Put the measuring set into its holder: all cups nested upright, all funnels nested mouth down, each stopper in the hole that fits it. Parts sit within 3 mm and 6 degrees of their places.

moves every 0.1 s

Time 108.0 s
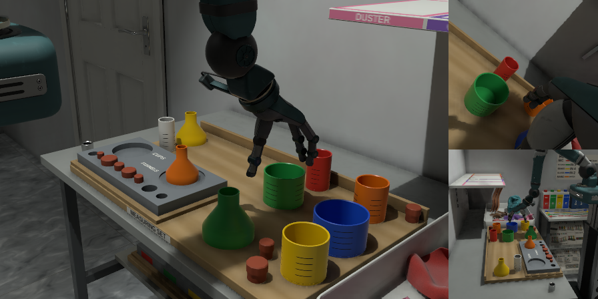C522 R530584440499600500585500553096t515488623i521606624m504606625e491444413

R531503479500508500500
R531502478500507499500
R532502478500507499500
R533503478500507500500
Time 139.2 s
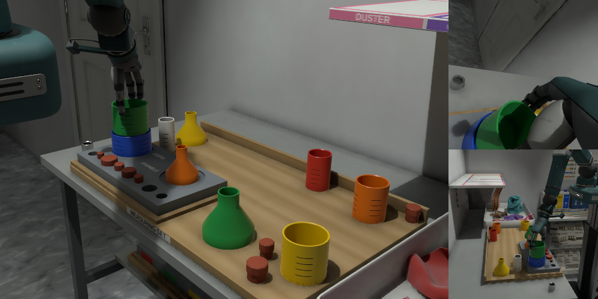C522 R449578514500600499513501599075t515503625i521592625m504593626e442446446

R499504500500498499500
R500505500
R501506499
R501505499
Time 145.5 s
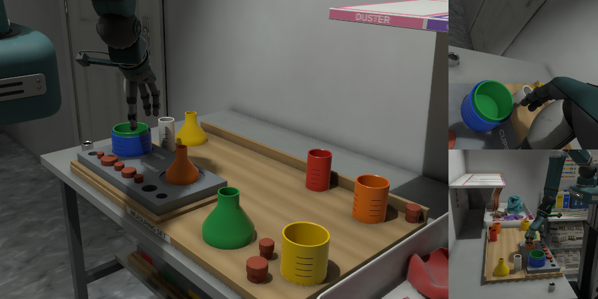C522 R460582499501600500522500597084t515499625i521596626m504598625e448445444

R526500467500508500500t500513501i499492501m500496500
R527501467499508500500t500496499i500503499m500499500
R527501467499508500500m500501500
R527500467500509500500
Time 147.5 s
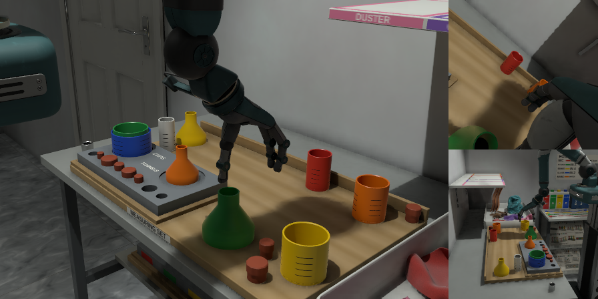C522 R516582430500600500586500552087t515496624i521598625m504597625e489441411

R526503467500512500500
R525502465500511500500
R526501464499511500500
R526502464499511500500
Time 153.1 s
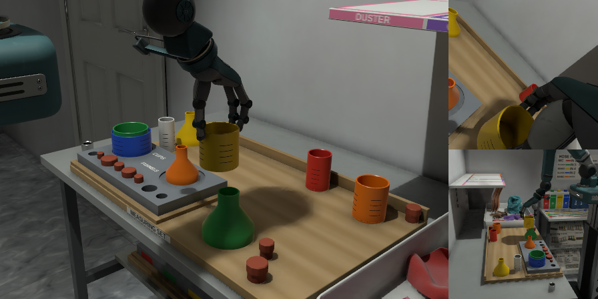C522 R502569448500600499571501571065t515506625i521585626m504585625e472429416

R474500535501488500500
R474499534500489500500
R473499533500489500500
R473500532501490500500
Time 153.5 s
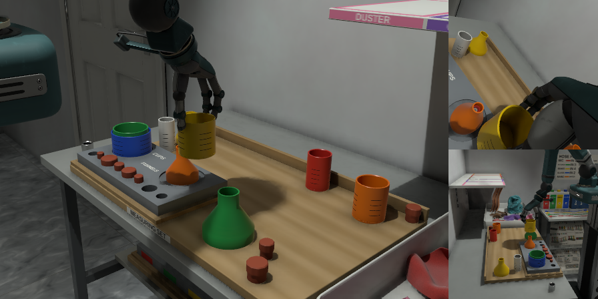C522 R490569464501600499555500583065t515506625i521585626m504585625e465430423

R473500532501490501500
R473500533500490501500
R473500532500490500500
R474500532501491500500
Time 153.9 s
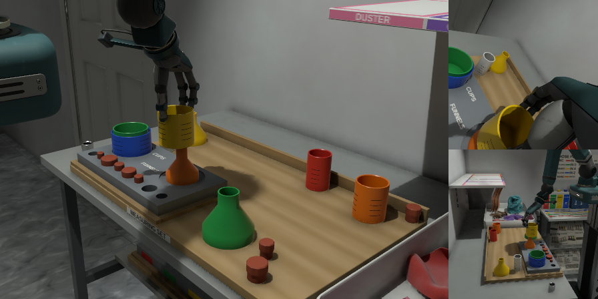C522 R478569477501600499542501591065t515506625i521585626m504585625e458431429

R474499532501491500500
R473499532500491500500
R473499533500492501500
R474498534500493501500
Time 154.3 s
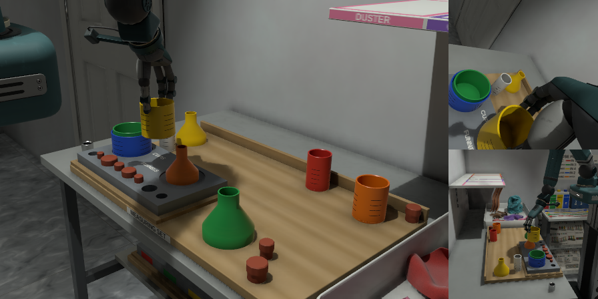C522 R469569489501600499531501595065t515506625i521585626m504585625e451434434

R474497534501493500500
R474497534501492500500
R475498533500493500500
R476499531500494500500
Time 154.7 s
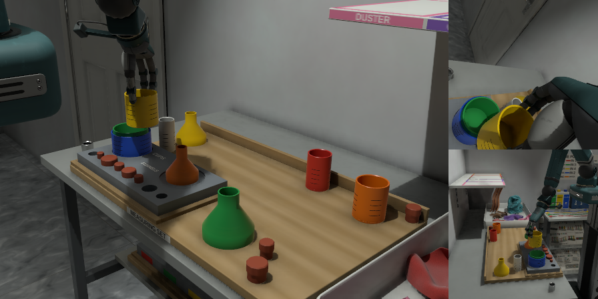C522 R456569506501600499519501598065t515506625i521585626m504585625e445437438

R479502526501495500500
R483506519501496500500
R489509512
R494510507500499500500
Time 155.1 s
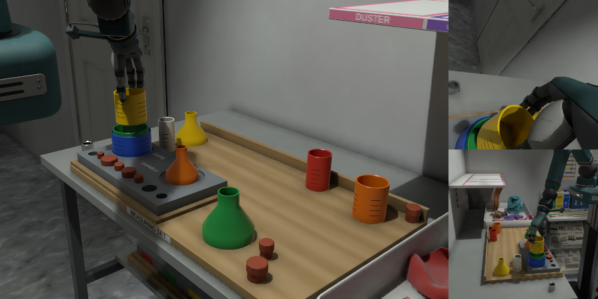C522 R449571514501600499513500599065t515506625i521585626m504585625e442441443

R498508502
R499504500
R500500500501500500500
R500499500
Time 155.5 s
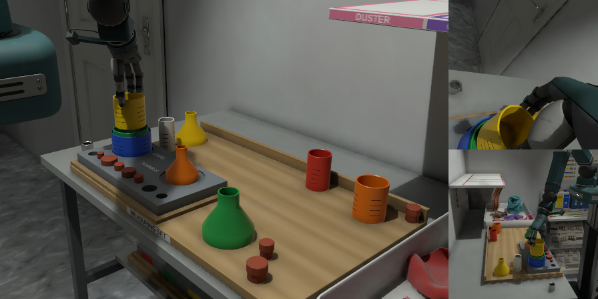C522 R449574515501600499513501599065t515506625i521585626m504585625e442443444

hold
R500500499
R500500498
R500500498
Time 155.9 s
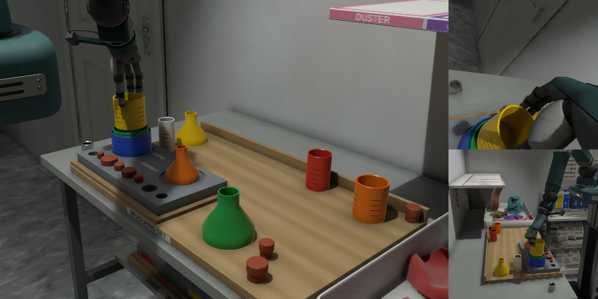C522 R449574515501600500513500599065t515506625i521585626m504585625e442443444

R501501498
R501503498
R501505498
R500505499
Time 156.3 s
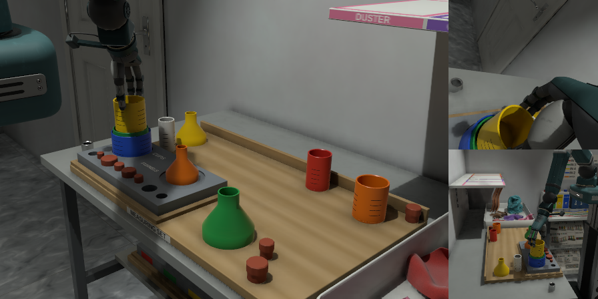C522 R449575514501600500513500599065t515506625i521585626m504585625e442444445

R500505499
R500506499
R500506500
R500505500
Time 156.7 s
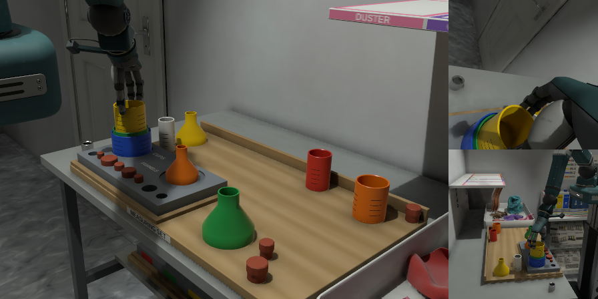C522 R449578514501600500513500599065t515506625i521585626m504585625e442446446

R500505500
R501506500
R501506499
R501505499
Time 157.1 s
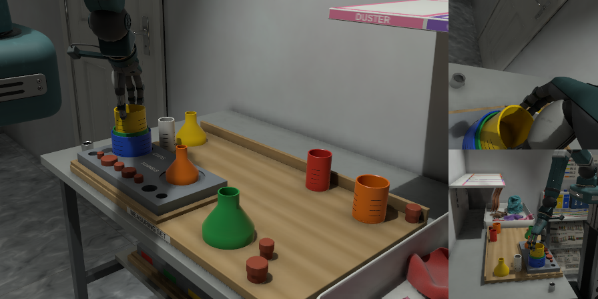C522 R449581514501600500513500599065t515506625i521585626m504585625e442448447

R500505500
R500505500t500514499
R500505499
R500505499
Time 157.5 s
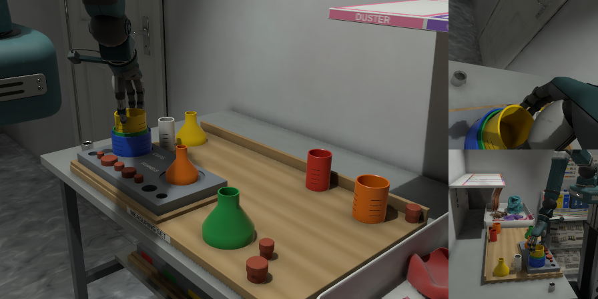C522 R449583514501600500513500599065t515506624i521585626m504585625e443450448

R500505500
R500504500
R500504500
R500505500
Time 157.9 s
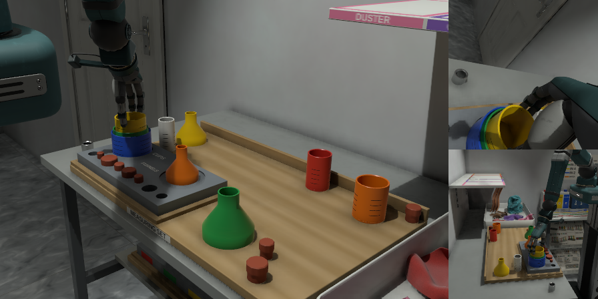C522 R449585514501600500513500599065t515506624i521585626m504585625e443452449

R500505500
R500505500
R500504500
R501504500
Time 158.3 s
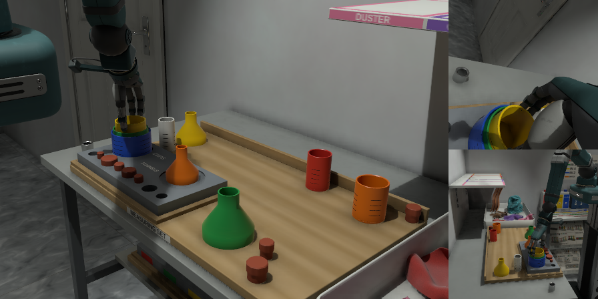C522 R449588514501600500513500599065t515506624i521585626m504585625e443454450

R501504499
R500503499
hold
R500501500
hold
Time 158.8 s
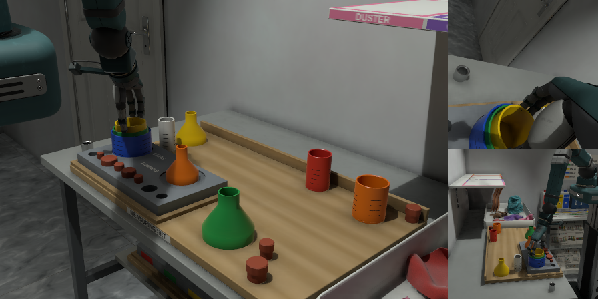C522 R449589514501600500513500599065t515506624i521585626m504585625e443455451

R500499500
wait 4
R500500500
Rt500510500i500494500m501497500
Rt500503500i500498500m500499500
Rt500499500i500501500m500501500
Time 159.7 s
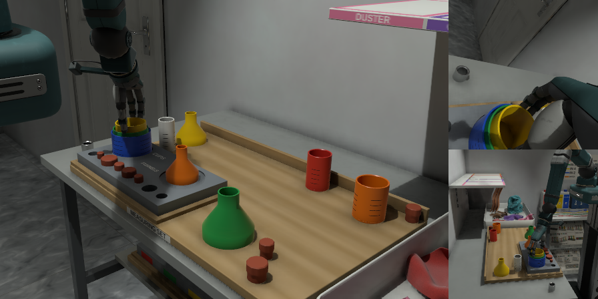C522 R449589514501600500513500599065t515506624i521585626m504585625e443455451

Rt500497500i500503500m500504500
Rt500495500i500506500m500507500
Rt500493500i500508500m500508500
Rt500496500
